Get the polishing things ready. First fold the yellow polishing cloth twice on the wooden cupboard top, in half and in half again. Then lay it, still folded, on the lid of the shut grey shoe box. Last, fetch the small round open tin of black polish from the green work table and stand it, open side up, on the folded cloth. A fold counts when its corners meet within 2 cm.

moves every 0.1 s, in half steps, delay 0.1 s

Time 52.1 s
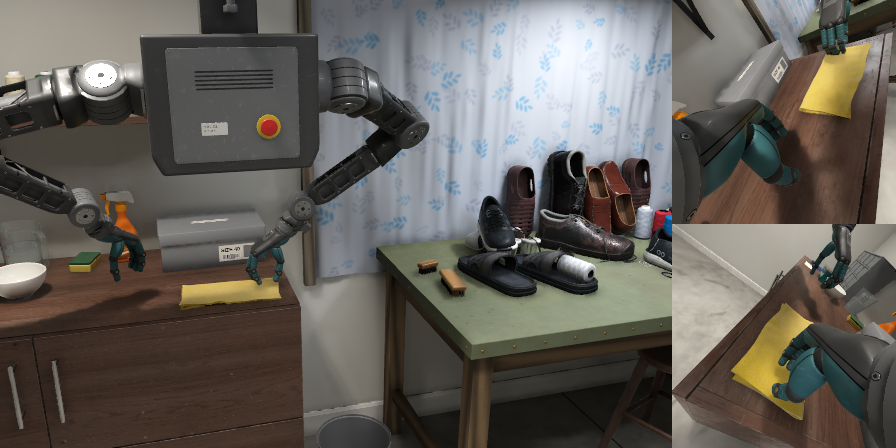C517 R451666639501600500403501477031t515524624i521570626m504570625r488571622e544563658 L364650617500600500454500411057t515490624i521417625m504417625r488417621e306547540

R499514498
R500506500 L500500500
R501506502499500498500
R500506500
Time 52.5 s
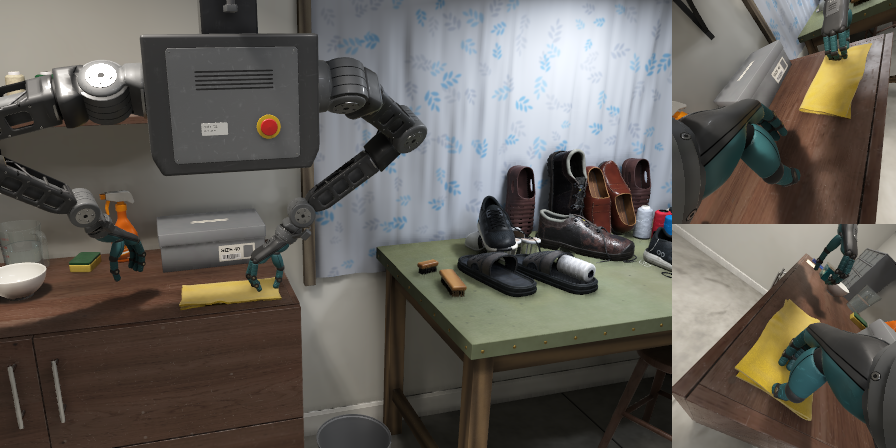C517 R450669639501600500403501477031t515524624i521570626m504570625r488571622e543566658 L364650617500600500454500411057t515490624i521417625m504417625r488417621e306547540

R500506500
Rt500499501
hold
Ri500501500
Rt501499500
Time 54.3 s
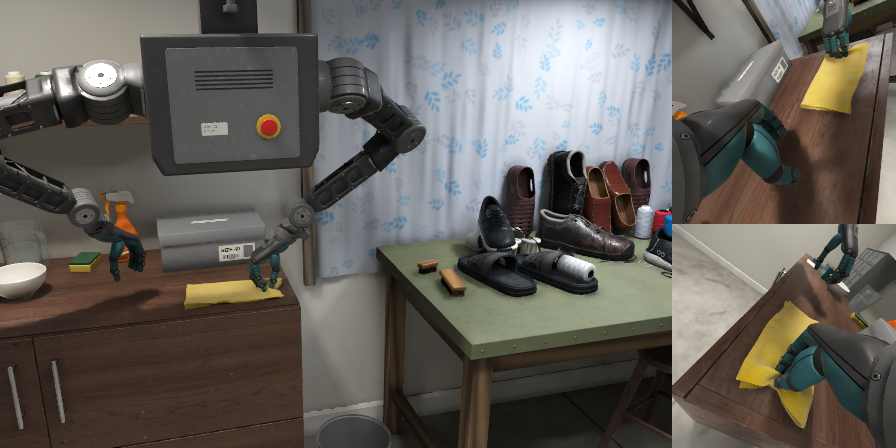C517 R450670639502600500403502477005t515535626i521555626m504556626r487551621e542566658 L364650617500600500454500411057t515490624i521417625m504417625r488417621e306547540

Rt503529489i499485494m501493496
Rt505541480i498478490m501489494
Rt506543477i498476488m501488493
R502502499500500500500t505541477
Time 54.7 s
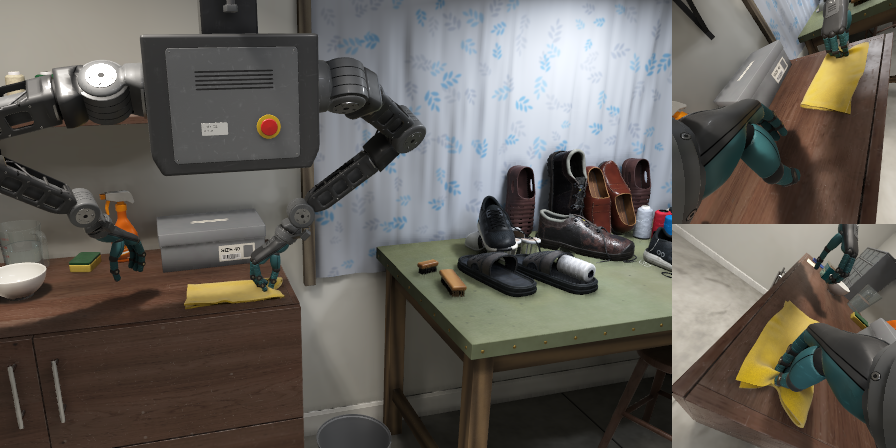C517 R450670639502600500403502477001t515538625i522554626m504554626r487548622e543566658 L364650617500600500454500411057t515490624i521417625m504417625r488417621e306547540

R496482498t505541477i497476488r500499500
R489462497501500502500
R478446494i498475488
R471438494501500502500m500488494
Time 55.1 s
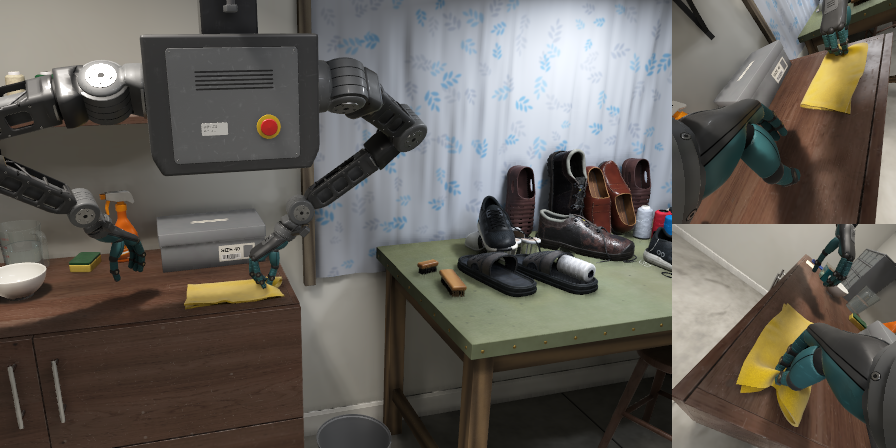C517 R449666638501600500403501477000t515540625i521554626m504554626r487547622e544565658 L364650617500600500454500411057t515490624i521417625m504417625r488417621e306547540

R460438491
R450442490
R441450486498500501500t506541477i498474487
R436460486
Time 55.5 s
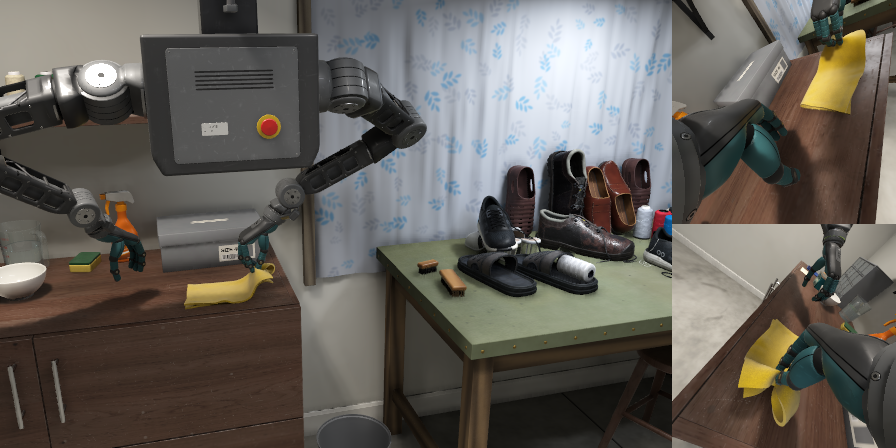C517 R441653637501600500403501477000t514540625i521555626m502553625r487547622e542563660 L364650617500600500454500411057t515490624i521417625m504417625r488417621e306547540

R431478485m503488494
R425494483
R424508481e428534512
R430514483e432532507
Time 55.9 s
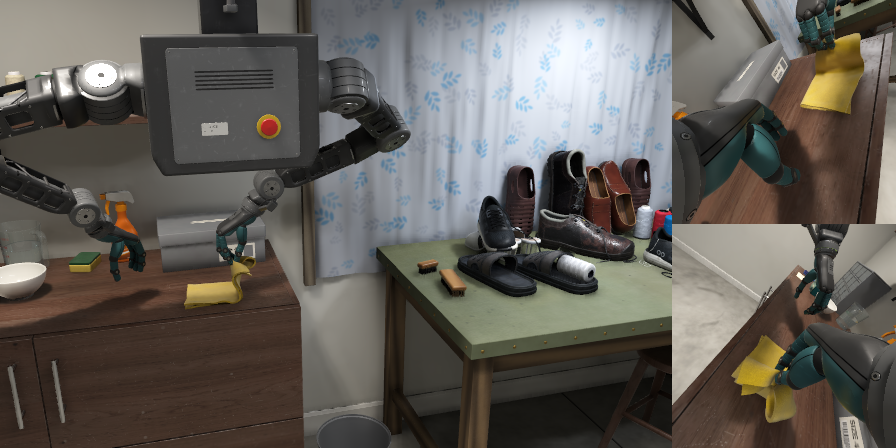C517 R427648633500600500403500477000t516540625i522555626m504553625r487547622e531567663 L364650617500600500454500411057t515490624i521417625m504417625r488417621e306547540

R457512490e457522502
Re486508499
R501502502
hold
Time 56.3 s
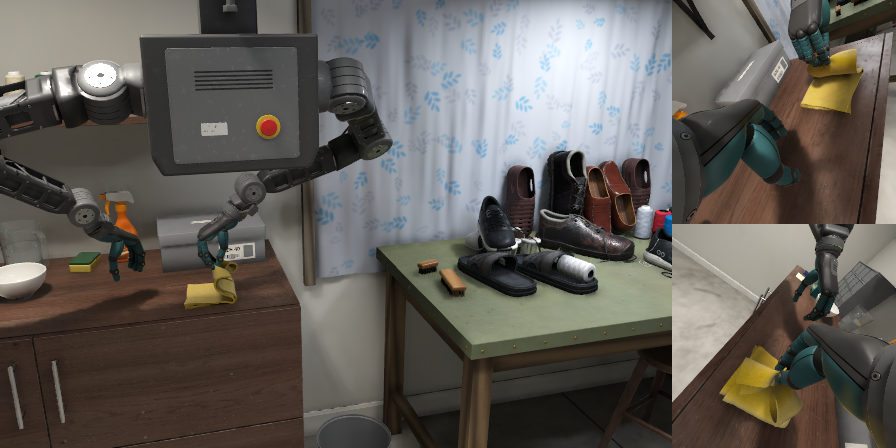C517 R417650631500600500403500477000t516540625i522555626m504553625r487547622e522572664 L363650617499600500454500411057t515490624i521417625m504417625r488417621e306547540

hold
hold
hold
hold
hold
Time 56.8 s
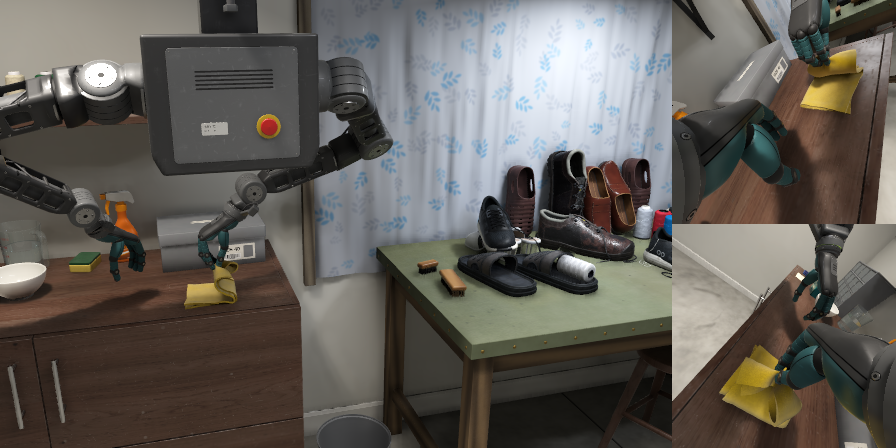C517 R418650631500600500403500477000t516540625i522555626m504553625r487547622e522572664 L364650617500600500454500411057t515490624i521417625m504417625r488417621e306547540

hold
R486520496
R475540493
R468550489501500502500
R470548492
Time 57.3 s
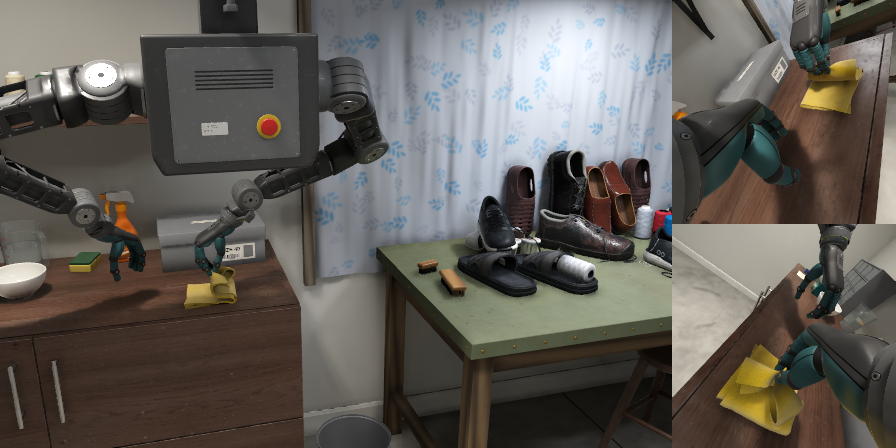C517 R414656630500600500403500477000t516540625i522555626m504553625r487547622e519574663 L363650617499600500454500411057t515490624i521417625m504417625r488417621e306547540

R474546494
R476540495
R486524496
hold
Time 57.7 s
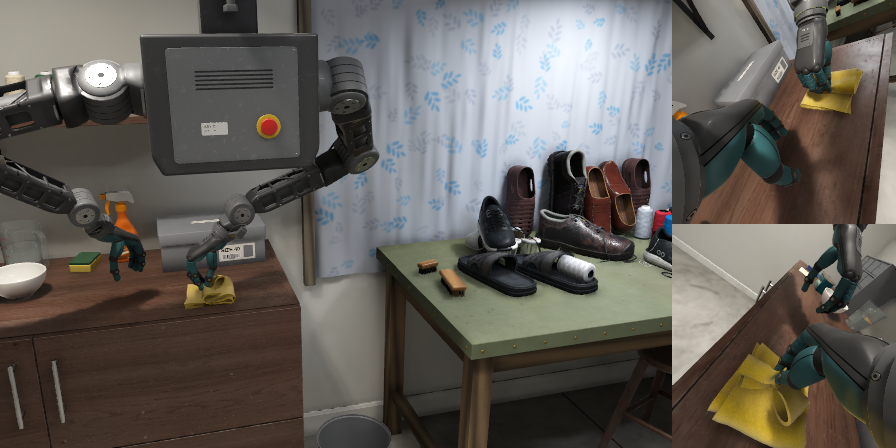C517 R409665629500600500403500477000t516540625i522555626m504553625r487547622e512581660 L363650617499600500454500411057t515490624i521417625m504417625r488417621e306547540

hold
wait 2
Rt505540478i497475488m501489494
Rt503525488i498486494m500498497r499509502
Rt500495498i499510499m499516500r499520502
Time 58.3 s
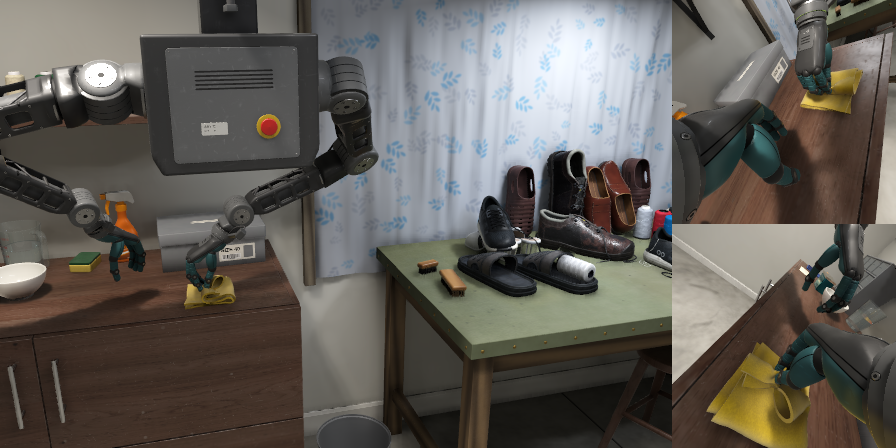C517 R409665629499600500403500478000t516541625i522555626m505553626r487547622e512581660 L364650617500600500454500411057t515490624i521417625m504417625r488417621e306547540

Rt499472500i499522500m499528500r498536501
Rt500467500i499525499m500525500r500524499
Rt500468499i500520499m500516500r502512498
Rt500485499i500509499m500505500r502505498
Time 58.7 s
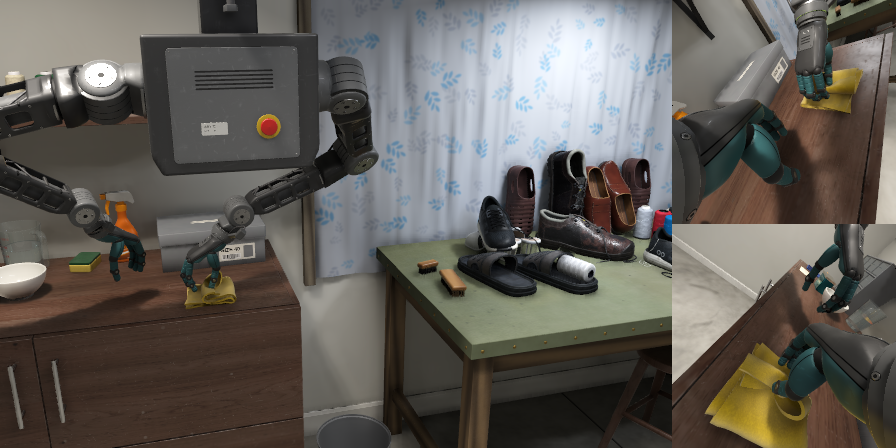C517 R409665629499600500403500478042t515520625i521575626m504578626r486579623e512581660 L364650617500600500454500411057t515490624i521417625m504417625r488417621e306547540

Rt500498500i500502500
R500496500t500505501
R502470499500502500500i500499500
R511444503500504500500e520478514
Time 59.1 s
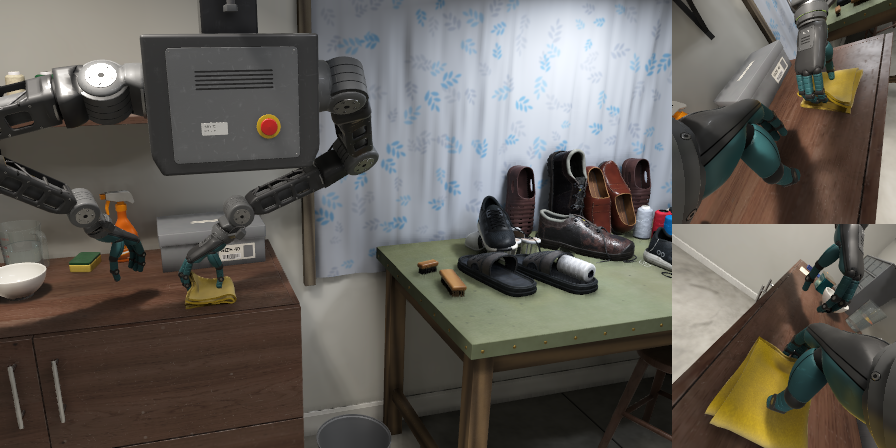C517 R409665629499600500403500477060t515508624i521583626m504583625r488583621e512581660 L364650617500600500454500411057t515490624i521417625m504417625r488417621e306547540

R541442511500514500500e556478505
R574456520499526498500e591486486
R596470518499534498500e613490467
R594480519499534498500
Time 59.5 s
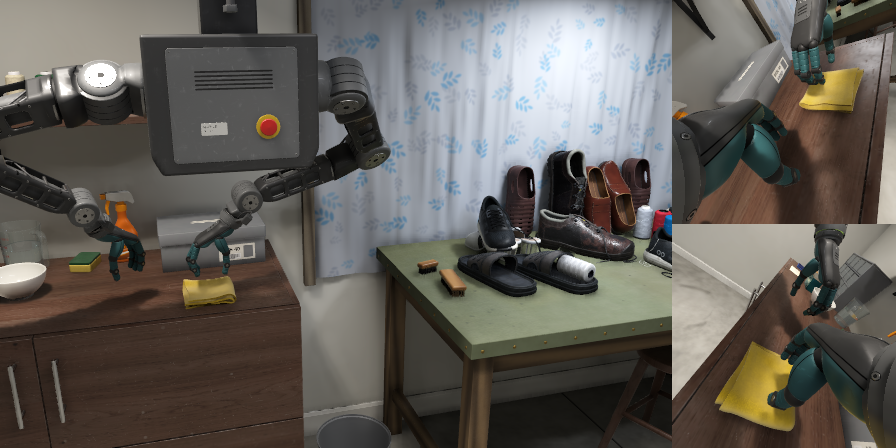C517 R417654631500600500401500488057t515511625i521583625m504583625r488584621e523577660 L363650617500600500454500411057t515490624i521417625m504417625r488417621e306547540

R559490514500522500500
hold
hold
R497500499
